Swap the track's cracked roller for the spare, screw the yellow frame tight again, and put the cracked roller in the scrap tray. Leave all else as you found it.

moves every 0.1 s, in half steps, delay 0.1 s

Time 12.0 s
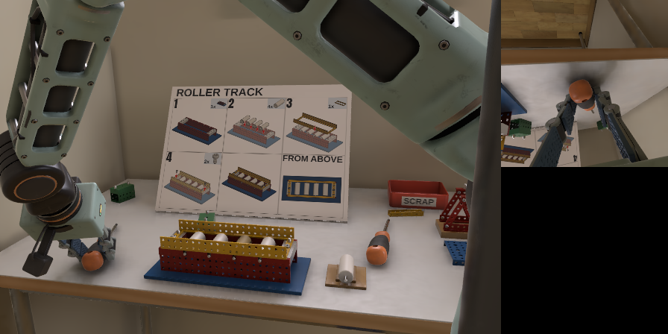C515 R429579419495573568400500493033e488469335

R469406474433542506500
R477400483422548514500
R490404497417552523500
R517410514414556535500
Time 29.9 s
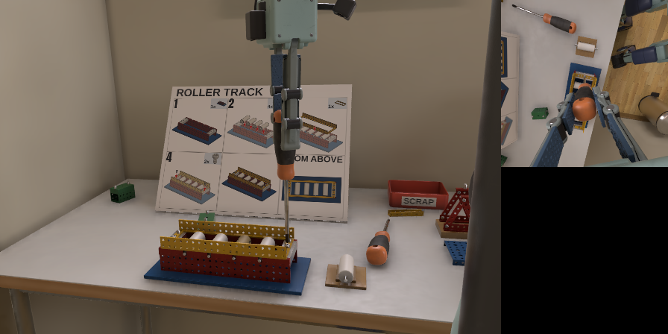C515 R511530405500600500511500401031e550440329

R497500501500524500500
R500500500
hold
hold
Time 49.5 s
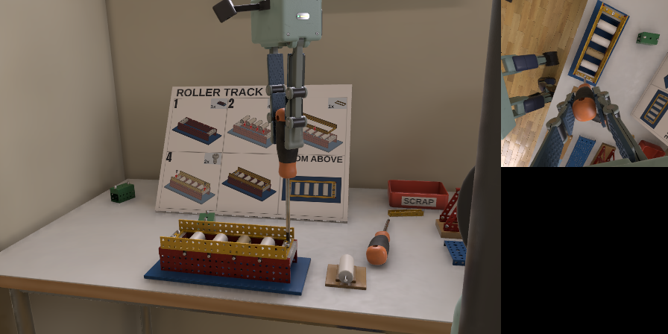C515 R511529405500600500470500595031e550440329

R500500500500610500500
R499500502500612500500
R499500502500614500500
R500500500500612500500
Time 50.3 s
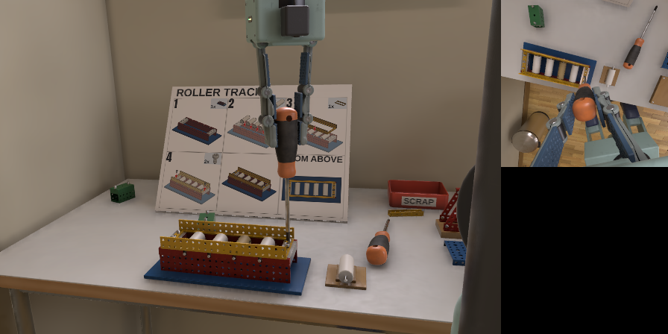C515 R510529406500600500599500515031e549440329

R500500500500612500500
R500498500500612500500
R500500500500612500500
R500500500500614500500
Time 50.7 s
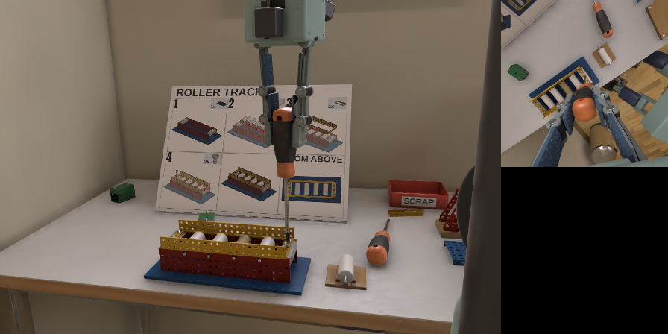C515 R510529406500600500576500435031e549440329

R500500500500612500500
R502500501500612500500
R503500499501606498500
R501498498501564498500
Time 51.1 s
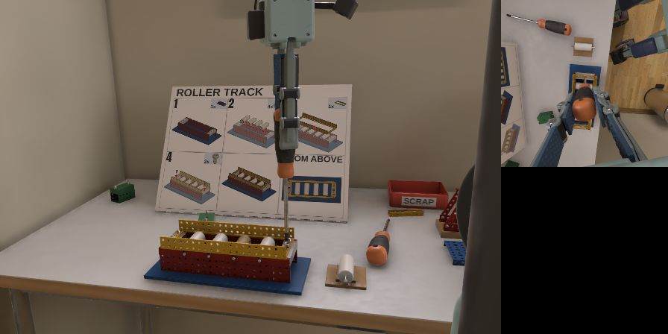C515 R511529406500600500500500400031e550440329

R498498499500522500500
hold
hold
R502512501
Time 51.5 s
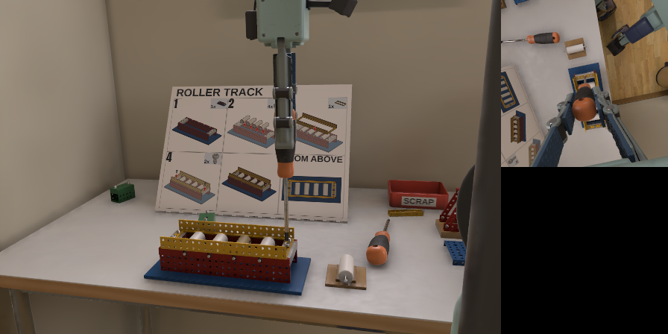C515 R511529406500600500481500402031e550440329

R500520500500492500500
R499516502500452500500
R497510501500408500500
R499510502500390500500
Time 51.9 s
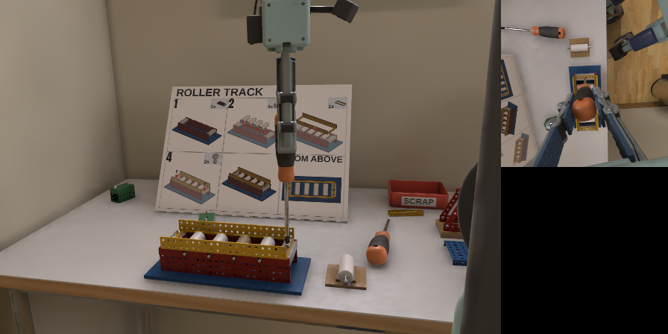C515 R511531406500600501506501400031e549440330

R500510500499388502500
R500510500499384502500
R498510499500386500500
R498510499500386500500
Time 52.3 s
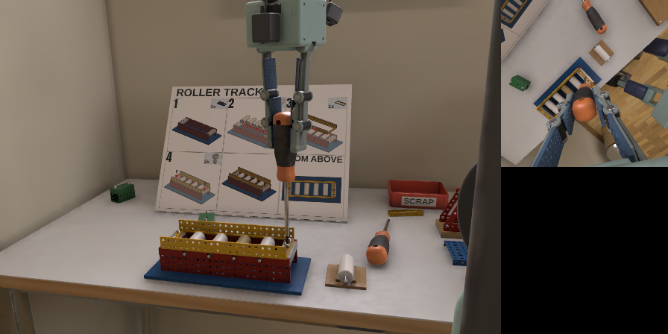C515 R511531406500600501580501440031e549440330

R500510500500386500500
R500510500500386500500
R501510498498384499500
R501510498498384499500
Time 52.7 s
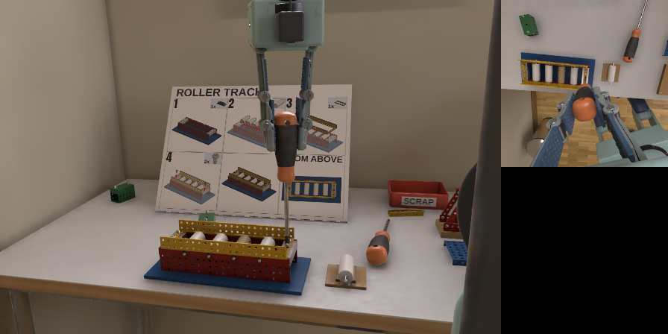C515 R510531406499600500598501522031e549440330

R501510498500386500500
R501510498500384500500
R500510500499388497500
R500510500499386497500
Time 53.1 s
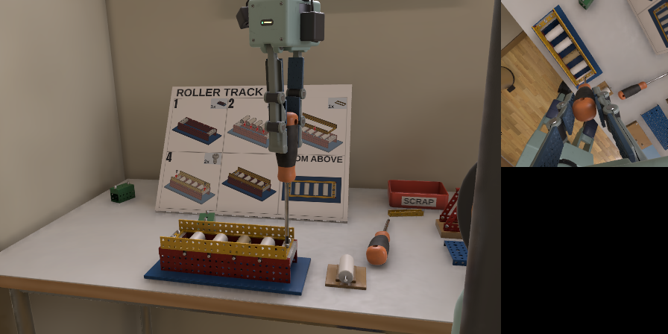C515 R510531405499600500537500593031e549440330

R502510501500386500500
R503510499500386500500
R502510501501386498500
R502510501501384498500
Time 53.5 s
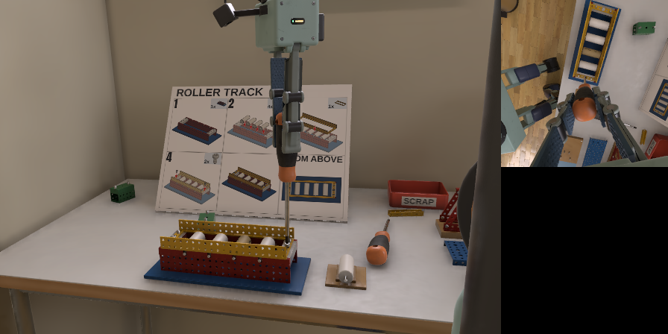C515 R511531405500600500463500593031e549440330

R502510501500388500500
R502510501500386500500
R501510503500386500500
R501510503500388500500
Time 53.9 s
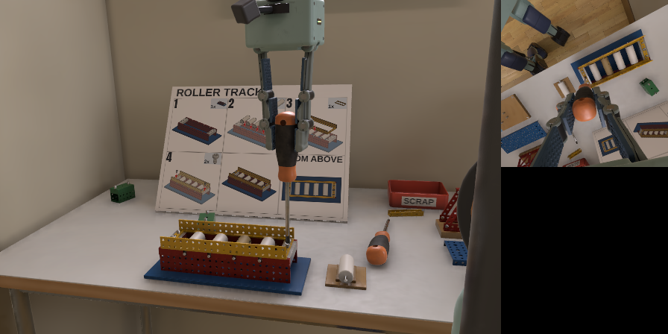C515 R511531405500600500405500532031e549440330

R501510503500400500500
R500510500502436501500
hold
hold
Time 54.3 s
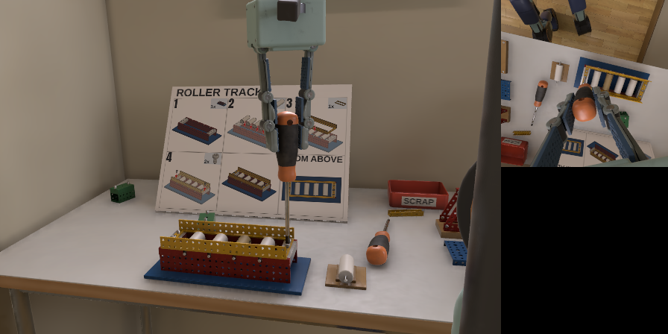C515 R511531405500600500403500475031e549440330

R499510502
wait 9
R498498499503500499500
R497482496505504498500e513498489
R489464494507524499500e519498490
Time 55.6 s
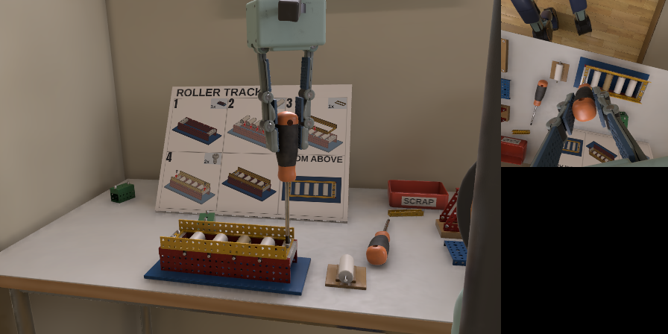C515 R511531405501600501403501474031e550440329

R481452494507550499500
R471456495506582501500
R466470500505602503500
R468488505503596504500
